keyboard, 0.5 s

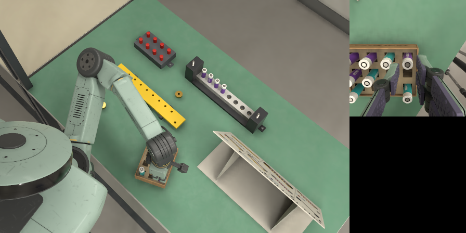R -3 1264 392, 0 100 0, -33 0 -95, 24. Base. Camera 1367, 3 90 43, 100 -3 0

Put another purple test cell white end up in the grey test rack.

> d1 f32 w1
